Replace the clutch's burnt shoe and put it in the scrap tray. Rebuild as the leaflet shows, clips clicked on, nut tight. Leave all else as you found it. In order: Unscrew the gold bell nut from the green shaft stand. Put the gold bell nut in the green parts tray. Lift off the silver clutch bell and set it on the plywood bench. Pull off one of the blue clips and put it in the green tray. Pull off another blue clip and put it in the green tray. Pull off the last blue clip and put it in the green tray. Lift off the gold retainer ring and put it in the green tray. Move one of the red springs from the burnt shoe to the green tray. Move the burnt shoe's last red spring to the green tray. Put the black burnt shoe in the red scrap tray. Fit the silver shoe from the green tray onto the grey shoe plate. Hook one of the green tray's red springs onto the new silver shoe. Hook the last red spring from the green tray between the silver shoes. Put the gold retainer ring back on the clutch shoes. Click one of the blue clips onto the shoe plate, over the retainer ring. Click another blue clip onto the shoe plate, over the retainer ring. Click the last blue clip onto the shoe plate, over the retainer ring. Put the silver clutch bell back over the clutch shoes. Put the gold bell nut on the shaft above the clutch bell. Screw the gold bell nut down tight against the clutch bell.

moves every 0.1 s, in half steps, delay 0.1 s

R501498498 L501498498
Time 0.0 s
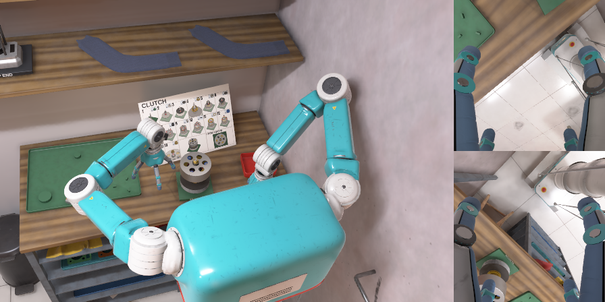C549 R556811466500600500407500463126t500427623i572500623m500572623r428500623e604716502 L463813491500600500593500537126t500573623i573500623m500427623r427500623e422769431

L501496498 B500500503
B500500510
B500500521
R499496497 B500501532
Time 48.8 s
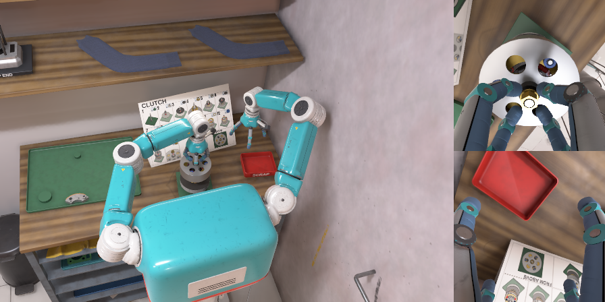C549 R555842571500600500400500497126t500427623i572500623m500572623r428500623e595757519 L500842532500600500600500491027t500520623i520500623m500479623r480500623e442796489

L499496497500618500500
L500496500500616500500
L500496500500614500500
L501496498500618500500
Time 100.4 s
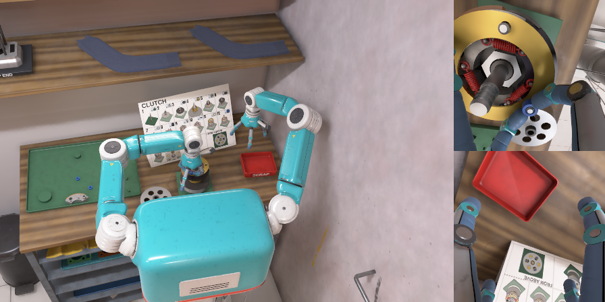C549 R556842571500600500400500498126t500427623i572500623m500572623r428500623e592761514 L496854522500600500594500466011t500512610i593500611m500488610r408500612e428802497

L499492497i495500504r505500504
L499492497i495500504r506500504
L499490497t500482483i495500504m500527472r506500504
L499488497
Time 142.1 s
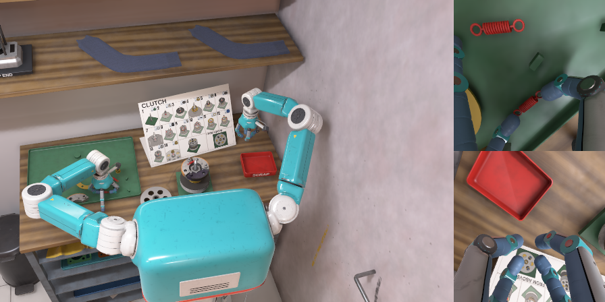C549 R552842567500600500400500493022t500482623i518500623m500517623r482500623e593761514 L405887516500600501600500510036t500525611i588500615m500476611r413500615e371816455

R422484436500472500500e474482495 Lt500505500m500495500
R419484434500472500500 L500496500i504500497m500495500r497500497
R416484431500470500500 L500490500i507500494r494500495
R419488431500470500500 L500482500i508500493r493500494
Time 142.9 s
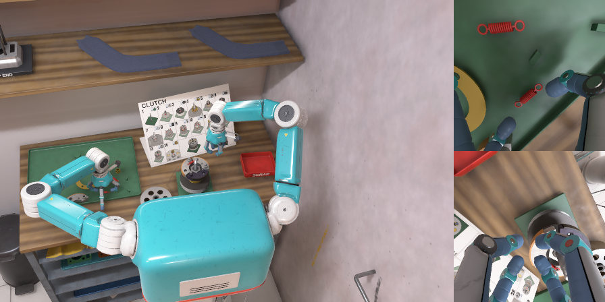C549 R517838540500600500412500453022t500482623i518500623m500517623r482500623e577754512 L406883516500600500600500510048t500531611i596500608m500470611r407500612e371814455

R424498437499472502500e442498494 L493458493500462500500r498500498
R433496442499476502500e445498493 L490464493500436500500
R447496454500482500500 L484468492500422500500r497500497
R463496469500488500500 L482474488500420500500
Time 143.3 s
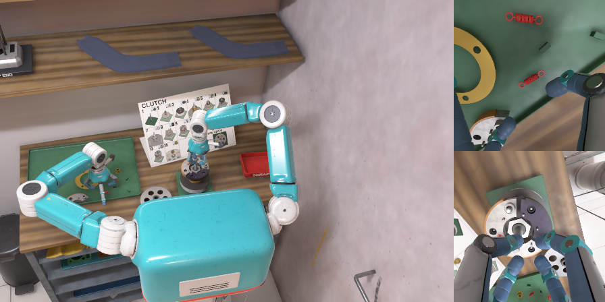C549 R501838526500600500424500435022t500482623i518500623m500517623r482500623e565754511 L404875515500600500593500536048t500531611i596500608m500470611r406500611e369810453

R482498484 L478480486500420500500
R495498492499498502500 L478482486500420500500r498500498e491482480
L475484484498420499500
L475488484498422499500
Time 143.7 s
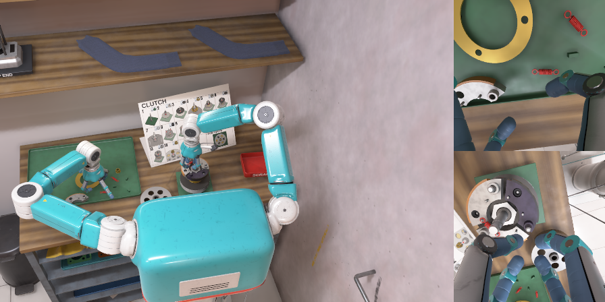C549 R496838522500600500427500431022t500482623i518500623m500517623r482500623e560754510 L399871513500600501556499583048t500531611i596500608m500470611r406500611e367806448

R500496500 L472494484499422502500
L472494484499422502500r498500498
L470494483500420500500
L473494483500420500500
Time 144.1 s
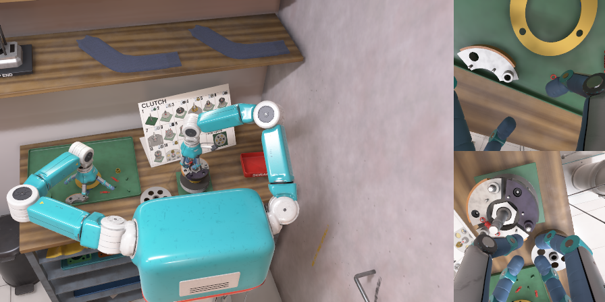C549 R496838522500600499427499431022t500482623i518500623m500517623r482500623e560754511 L393869510500600500501500600048t500531611i596500608m500470611r407500611e366804444

L473496483500420500500r498500498
L475496486500428500500
L484496492500456500500r498500498
L494496494499484502500r498500498
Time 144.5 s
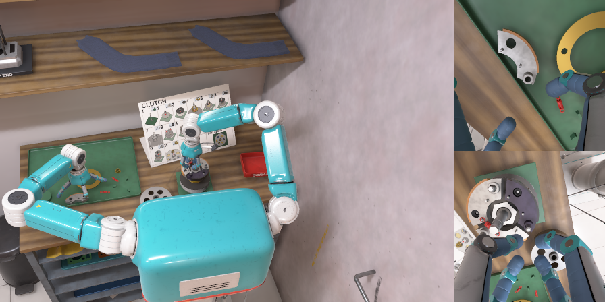C549 R496838522500600499427499431022t500482623i518500623m500517623r482500623e560754511 L387869507501600500446500584048t500531611i596500608m500470611r408500612e364803439

Lr498500498
L501496498
Lr493500494
Lt500505505i497500503m500495505r496500497
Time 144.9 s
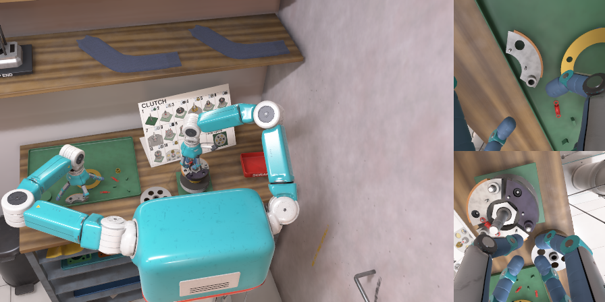C549 R496838522500600499427499431022t500482623i518500623m500517623r482500623e560754511 L387869506500600500440500580048t500531611i596500608m500470611r410500614e364803438

Lt500514511i490500508m500482512r504500503
Lt500528513i482500513m500467513r516500510
Lt500535507i480500512m500464507r520500512
Lm500474501
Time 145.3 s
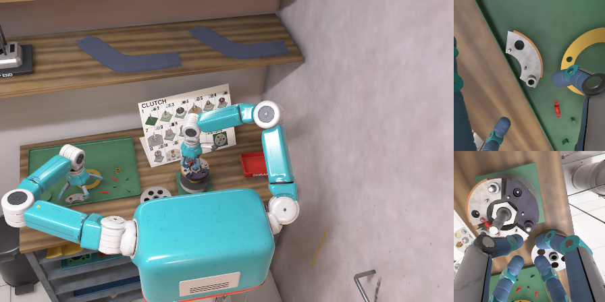C549 R496838522500600499427499431022t500482623i518500623m500517623r482500623e560754511 L387869506500600500440500580078t500545622i588500615m500453622r412500615e364803438

Lt500516498i491500504
hold
hold
R503518499 Lt500496500i495500500m500504500r505500500
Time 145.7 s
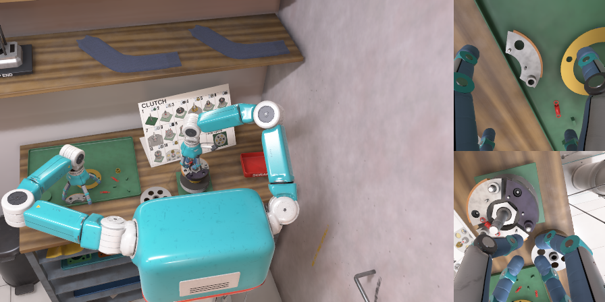C549 R496838522500600499427499431022t500482623i518500623m500517623r482500623e560754511 L387869506500600500440500580126t500572623i574500623m500427623r426500623e364803438

R504540500 Lt500487500i487500500m500512500r513500500
R504550500 Li488500500
R501550498e484520506 Lt500490500i489500500m500510500r511500500
R501542498503498499500 Lt500494500i489500500m500510500r511500500e499492502
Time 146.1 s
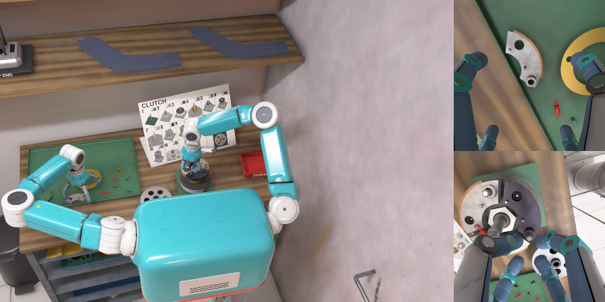C549 R496845523500600499427499431022t500482623i518500623m500517623r482500623e559757513 L387869506500600500440500580112t500562623i563500623m500437624r437500624e364803438

R501530498 Lt500495500i488500500m500511500r511500500
R501522498500500500500 Lt500495500i488500500m500510500r511500500
R501516498 Lt500495500i488500500m500510500r511500500
Lt500493500i488500500m500511500r511500500
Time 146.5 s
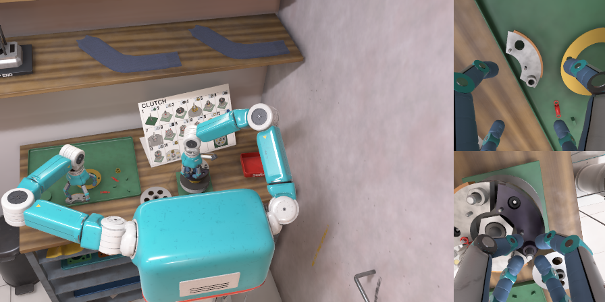C549 R496854522500600500428500431022t500482623i518500623m500517623r482500623e557761514 L387869506500600500440500580093t500555623i550500623m500448624r449500623e364802439

Lt500492500i488500500m500511500r512500500
Lt500491500i488500500m500511500r512500500
Lt500491500i488500500m500512500r512500500
Lt500490500i488500500m500513500r513500500
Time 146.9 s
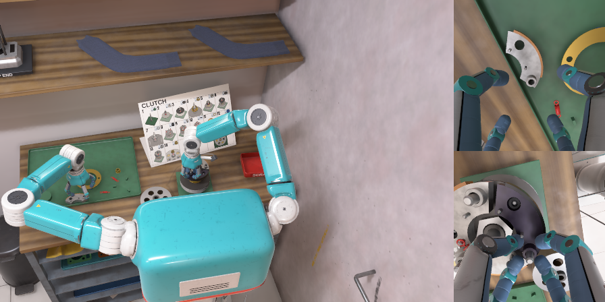C549 R496854523500600500428500431022t500482623i518500623m500517623r482500623e556761514 L387869506500600500440500580073t500546623i537500623m500460624r462500624e364802439

Rt500505500i496500500m500496500r504500500 Lt500488500i487500500m500513500r513500500
Lt500488500i488500500m500514500r513500500
Rt500505500i496500500m500496500r504500500 Lt500487499i494500499m500507499r507500499
Rt500505500i495500500m500495500r504500500 Lt500487499i495500499m500507499r506500499
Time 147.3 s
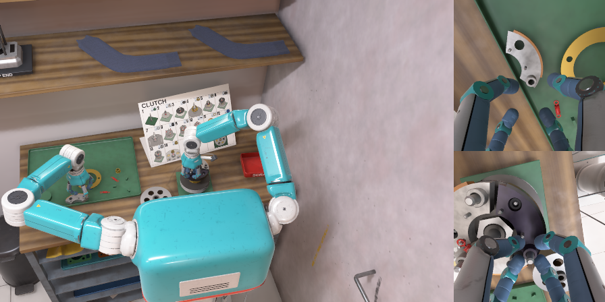C549 R496854523500600500428500431017t500485623i516500623m500516623r484500623e556761514 L387869506500600500440500580045t500533623i523500624m500474624r476500624e364802439

Rt500505500m500501500r504500500 Lt500494500
Rt500499500i495500500m500501500r501500500 Lt500499499i493500498m500508498r507500498
Rt500502498i497500498m500495497r504500498 Lt500497500i499500500m500502500r501500500
Rt500506496i491500495m500487494r510500495 Lt500498499i498500499m500502499r502500499
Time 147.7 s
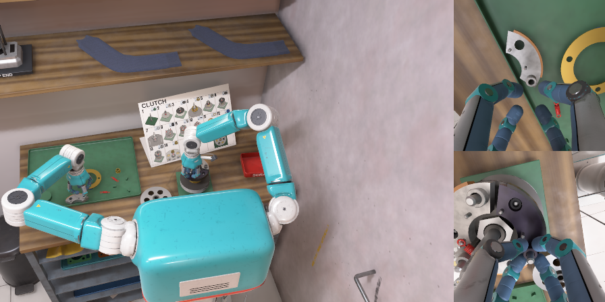C549 R496854523500600500428500431014t500489624i513500624m500516624r486500624e556761514 L387869506500600500440500580028t500523623i518500622m500481623r482500623e364802439

Rt500511494i486500492m500482491r516500491 Lt500496499i498500499m500502499r502500499
Rt500511494i485500491m500482491r517500490 Lt500499501i502500501m500499501r499500501
Lt500498500i497500499m500504499r503500499
R500490500m500483492r516500491 Lt500499501i503500501m500498501r497500501
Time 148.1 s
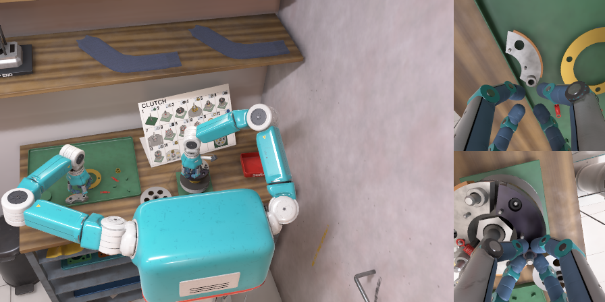C549 R496855523500600500428500431010t500489622i511500622m500513623r487500623e556761514 L387869506500600500440500580023t500520622i515500622m500484622r484500622e364802439

R500484500i486500492 Lt500498499i498500499m500502499r502500499
R499480497 Lt500498499i498500499m500502499r503500499
R499474497 Lt500499501i502500501m500498501r498500501
R501462498 Lt500500501
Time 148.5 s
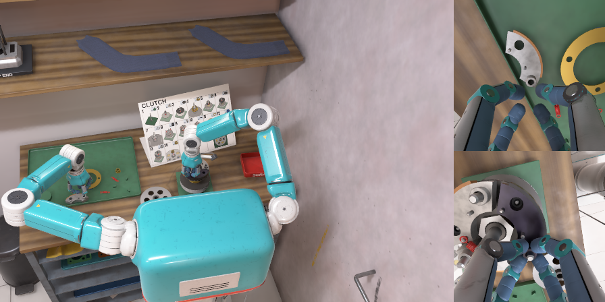C549 R496853523500600500428500431010t500489622i511500622m500513623r487500623e557760514 L387869506500600500440500580020t500518622i515500622m500485622r485500622e364802439

R501452498
R501444498e511474486
R499440497e511474483
R499446497e510480488
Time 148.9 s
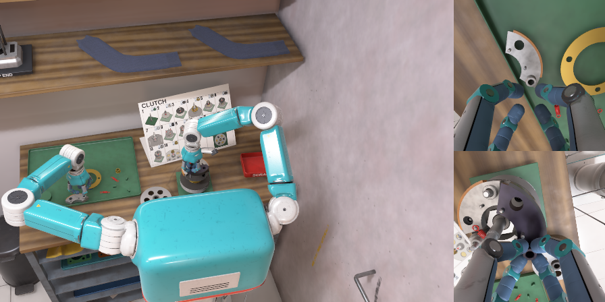C549 R496844523500600500428500431010t500489622i511500622m500513623r487500623e560756512 L387869506500600500440500580022t500518623i518500623m500483623r482500623e364802439

R500454500e509484489
R500472500
hold
hold
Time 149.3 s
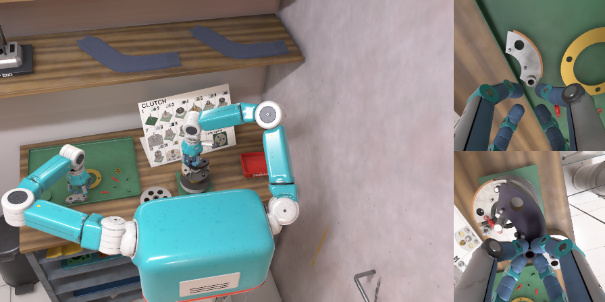C549 R496835523500600500428500431010t500489622i511500622m500513623r487500623e562753509 L387869506500600500440500580022t500518623i518500623m500482623r482500623e364802439

R501496498
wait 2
R501496498
Rt500510495m499483490
hold
R501496498
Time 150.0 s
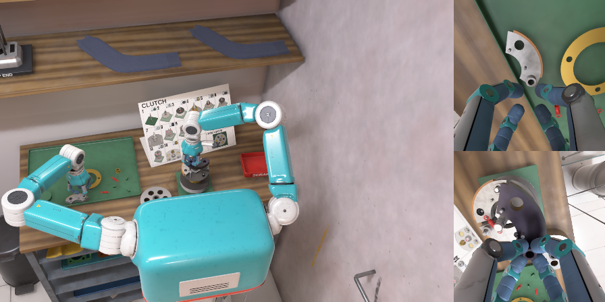C549 R496835523500600500428500431010t500489622i511500622m500513623r487500623e562753509 L387869506500600500440500580022t500518623i518500623m500482623r482500623e364802439

hold
R503496499m499484491
R510494511500504500500
R527490539502516501500
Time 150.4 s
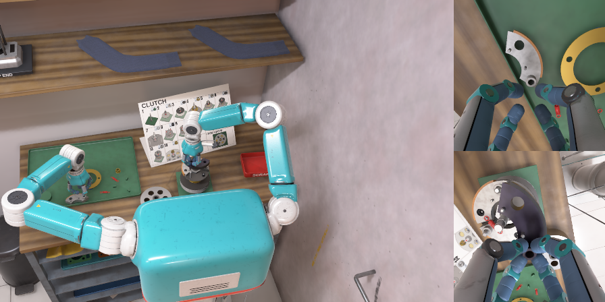C549 R497835523500600500428500431010t500489623i511500622m500513623r487500623e562753509 L387869506500600500440500580022t500518623i518500623m500482623r482500623e364802439

R553484572503530502500
R584482599502542504500
R617484618502552504500
R647490623501558503500e599518509
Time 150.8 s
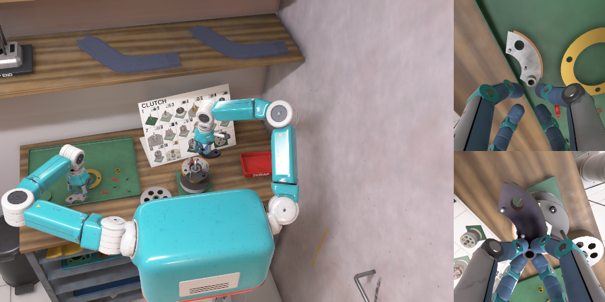C549 R511833540498600501413499451010t500489623i511500622m500513623r487500623e572754512 L386869506500600500440500580022t500518623i518500623m500482623r482500623e364802439

R669498611500562500500e602520501
R671506589498560499500e596524495
R665510566497554498500e586524492
R639510542498544496500e569520490
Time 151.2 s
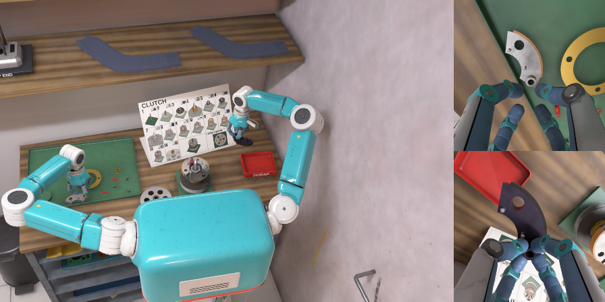C549 R547834563498600501400498494010t500489623i511500622m500513623r487500623e594759513 L387869506500600500440500580022t500518623i518500623m500482623r482500623e364802439

R599508523498530496500e547514490
R551504509498516499500m499484491e523508494
R516496501m499484491
R501494498m499484491
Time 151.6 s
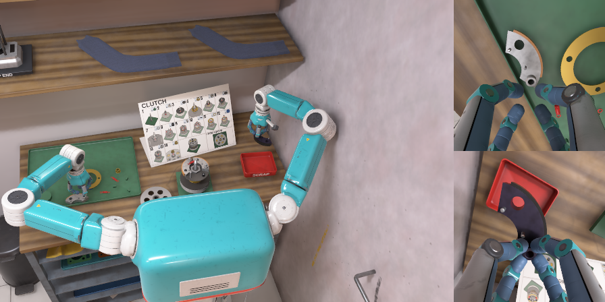C549 R565836568499600500401500514010t500489623i511500622m500513623r487500623e605762511 L387869506500600500440500580022t500518623i518500623m500482623r482500623e364802439

R499494497501500498500t500511494i486499492m499484491r516499491
Ri486499492m499484491r516499491
R498496499i486499492m499484491r516499491
R498496499i486499492m499484491r516499491e485484497
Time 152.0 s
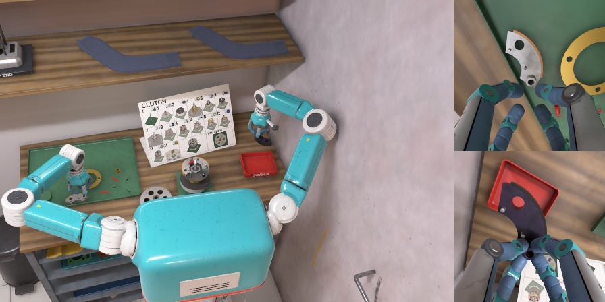C549 R565836568500600500401500514010t500489623i511500622m500513623r487500623e605762510 L387869506500600500440500580022t500518623i518500623m500482623r482500623e364802439

Ri486499492m498484491r516499491e474472493
Ri486499492m498484491r516499491e471472493
Ri486499492m498484491r516499491e471474493
Ri486499492m498484491r516499491e473476494
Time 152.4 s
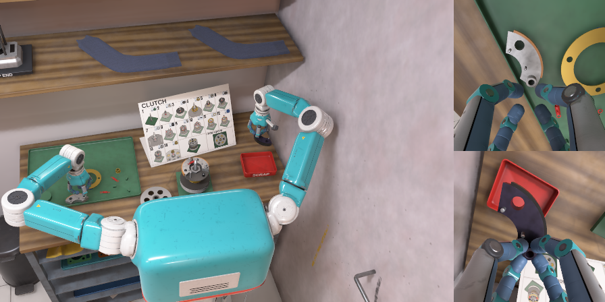C549 R565836568500600500401500514010t500489623i511500622m500513623r487500623e601758509 L387869506500600500440500580022t500518623i518500623m500482623r482500623e364802439

Ri486499492m498484491r516499491
Ri486499492m498484491r516499491
Ri486499492m498484491r516499491
Ri486499492m498484491r516499491
Ri486499492m498484491r516499491
R499500497i486499492m498484491r516499491
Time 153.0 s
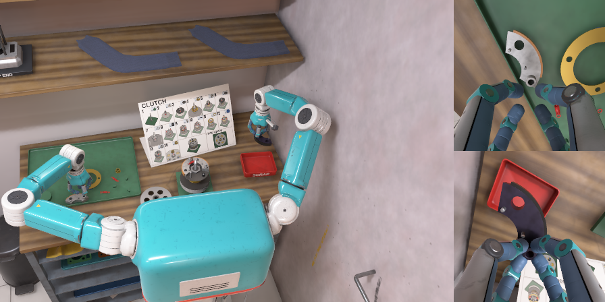C549 R565836568500600500401500514010t500489623i511500622m500513623r487500623e597755509 L387869506500600500440500580022t500518623i518500623m500482623r482500623e364802439

R499518497i486499492m498484491r516499491
R499542497i486499492m498484491r516499491e509526515
R499564497i486499492m498484491r516499491e520548525
R498580499499500502500i486499492m498484491r516499491e524562530
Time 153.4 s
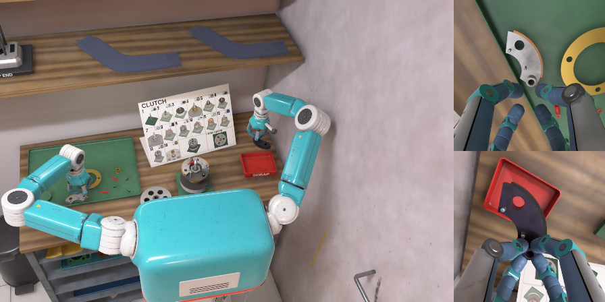C549 R564843567500600500401500514010t500489623i511500622m500513623r487500623e598758510 L386869506500600500440500580022t500518623i518500623m500482623r482500623e364802439

R495588497i486499492m498484491r516499491e521570530
R493590496i486499492m498484491r516499491e518572528
R498590496i486499492m498484491r516499491
R499586497i486499492m498484491r516499491
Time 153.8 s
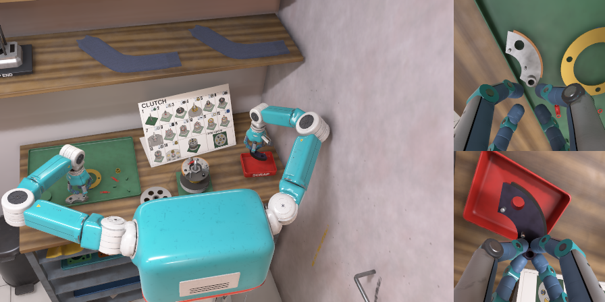C549 R563863567500600499401500513010t500489623i511500622m500513623r487500623e602772517 L387869506500600500440500580022t500518623i518500623m500482623r482500623e364802439

R499572497i486498492m498484491r516498491
R501558498i486498492m498484491r516498491
R500538500i486498492m498484491r516498491
R501522498i486498492m498484491r516498491
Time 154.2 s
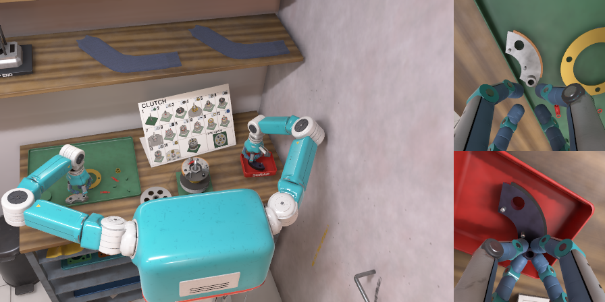C549 R564879567500600499401500513010t500489623i511500622m500513623r488500623e601782521 L387869506500600500440500580022t500518623i518500623m500482623r482500623e364802439

R499512497i486498492m498484492r516498491
R499510497i486498492m498485492r516498491
Ri486498492m498485492r516498491
Ri486498492m498484491r516498491
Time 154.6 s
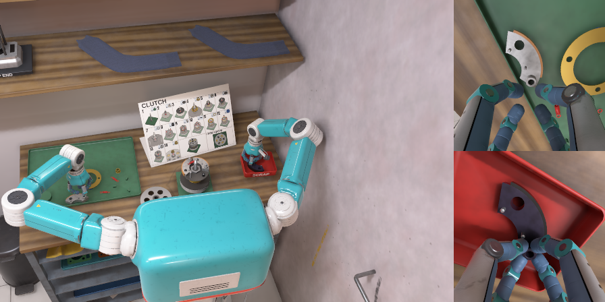C549 R563882567500600500401500513010t500489623i511500622m500513623r487500623e600785522 L387869506500600500440500580022t500518623i518500623m500482623r482500623e364802439

Ri486498492m498484491r516498491
Ri486498492m498484491r516498491
R501498498t500508496i489499495m498488494r512499494 L500500500
Rt500503499i496500498m499496498r504500498 L502520501
R501496498t500499500i501500500m500501500r499500500 L503540502
Rt500498500i502500500m500502500r498500500 L502544501
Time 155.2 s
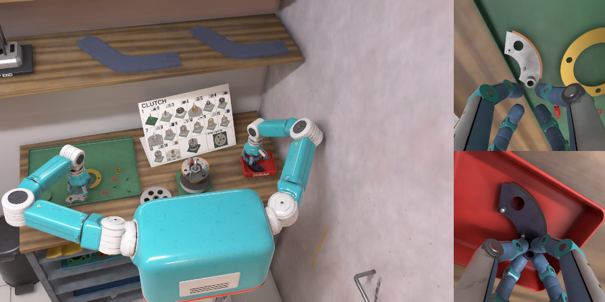C549 R563882567500600500401500513011t500489623i512500623m500513623r487500623e600785522 L387871506500600500440500580022t500518623i518500623m500482623r482500623e364803439

R500494500t500496500i503500500m500503500r497500500 L500536500
R501486498t500496500i504500500m500504500r496500500e496490500 L499526497
R501476498t500495500i505500500m500504500r496500500 L501516498
R499472497t500496500 L501506498
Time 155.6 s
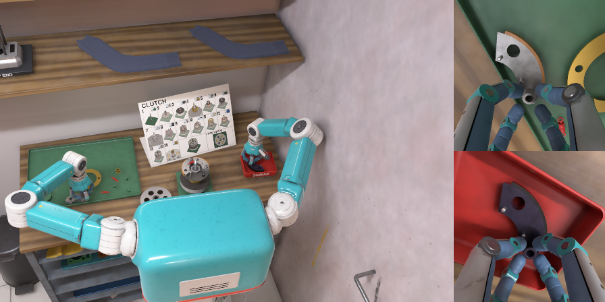C549 R564882567500600499401500513018t500485623i515500623m500516623r484500623e600784522 L387880507500600500440500580022t500518623i518500623m500482623r482500623e365807441

R498470499 L501500498
R496462502 L501498498501500498500
R487452509
R472442518
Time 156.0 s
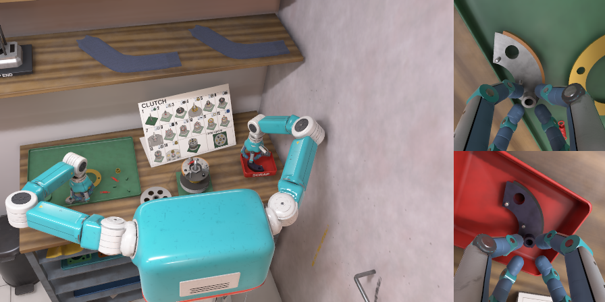C549 R563875567500600500401500513024t500481623i518500623m500519623r481500623e601781520 L387881507500600500440500580022t500518623i518500623m500482623r482500623e365808441

R455438528e462482507
R446444536
R443454537
R454466527 Lt500501501
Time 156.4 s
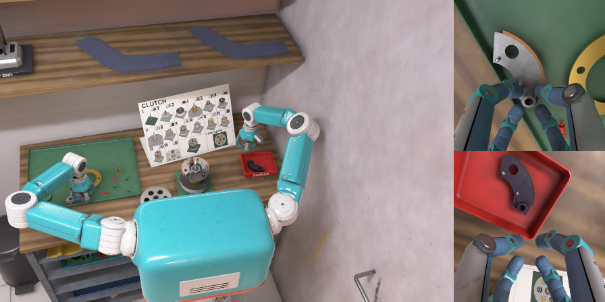C549 R554864573500600500401500513024t500481623i519500623m500519623r481500623e594778522 L387881507500600500440500580022t500518623i518500623m500482623r482500623e365808440

R468474520 Li501500501
R484484511
hold
hold
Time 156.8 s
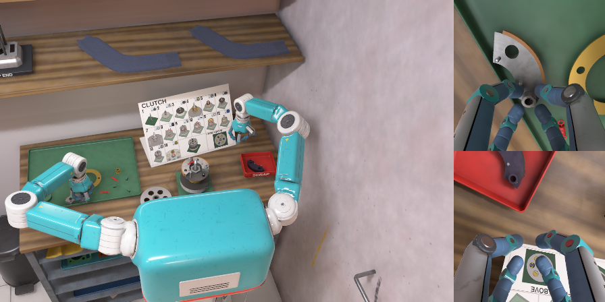C549 R547859578500600499401500514024t500481623i519500623m500519623r481500623e587779523 L387881507500600501440500580022t500518623i518500623m500482623r482500623e365808440

Lt500496500i496500500m500504500r504500500
Lt500495500i495500500m500505500r505500500
Lt500494500i495500500m500505500r505500500
Lt500495500i495500500m500506500r505500500
Lt500499500i499500500m500506500r505500500
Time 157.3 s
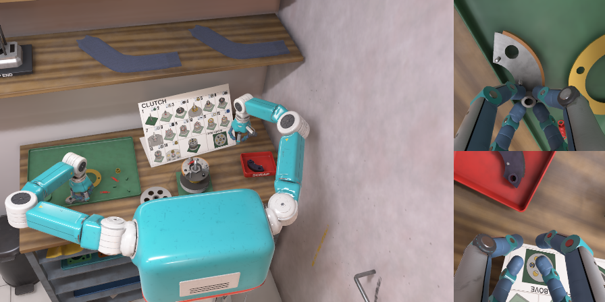C549 R547859578500600500401500514024t500481623i519500623m500519623r481500623e587779523 L387881507500600501440500580014t500514623i515500623m500486624r486500623e365808440

Lt500500499m500501499r506500499
Lt500495497i494500497m500506496r505500497
Lt500490496i487500494m500512493r510500494
Lt500486493i481500490m500518490r515500490
L501492498m500518490r516500490
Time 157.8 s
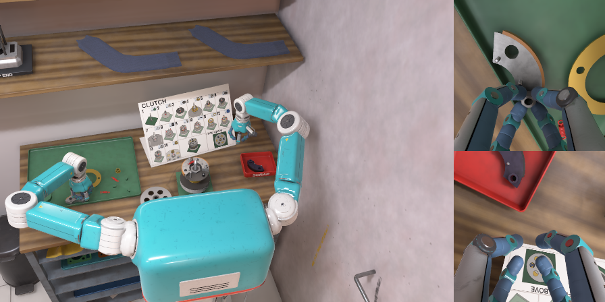C549 R547859578500600500401500513024t500481623i519500623m500519623r481500623e587779523 L387881507500600500440500580011t500512623i513500623m500488623r489500623e365808440

L501484498
L500470500r515500491
L499460497
L499454497
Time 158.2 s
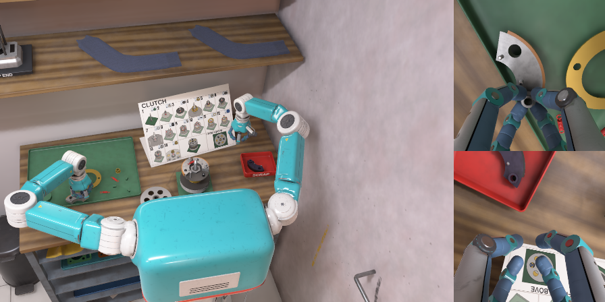C549 R547859578500600500401500514024t500481623i519500623m500519623r481500623e587779523 L387877507501600500440500580010t500512623i513500623m500488623r489500622e365806440

L498456499
L500474500
L501488498
hold
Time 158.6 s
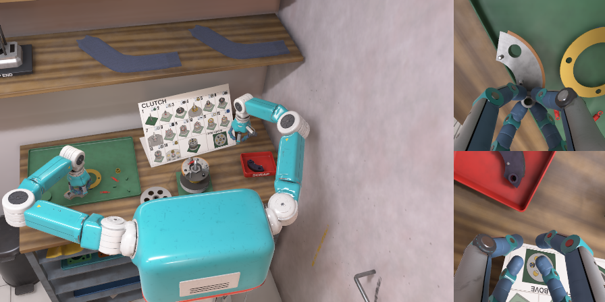C549 R547859578500600500401500514024t500481623i519500623m500519623r481500623e587779523 L387871507501600500440500580010t500512623i513500623m500488623r489500622e364803439

hold
L514476500499506502500
L532458502499516502500
L560450503502542501500i482500489m501517490r514500492
L583452504500566500500
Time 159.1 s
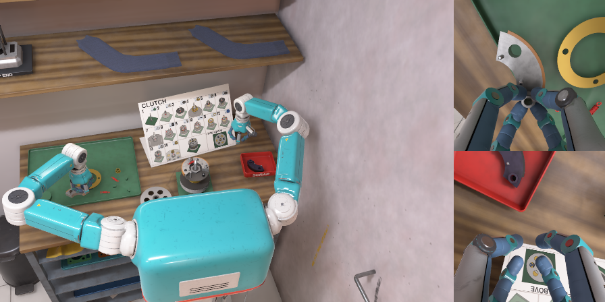C549 R547859578500600500401500513024t500481623i519500623m500519623r481500623e587779523 L390867507500600500444500583010t500512623i513500623m500488623r489500622e365802440

L597454505500580500500m501517490
L598458506500582500500m501517491
L601460506500584500500i482500490m501517491
L599458505500584500500m501517491
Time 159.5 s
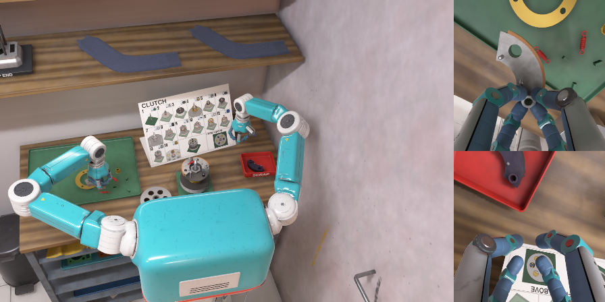C549 R547859578500600500401500514024t500481623i519500623m500519623r481500623e587779523 L409858508500600500496500600010t500512623i513500623m500488623r489500622e368802449

Re500500500 L599458505500582500500m502517490e538492567
L601460506500582500500m502517490
L601460506500584500500m502517490
L599460505499582497500m502517490
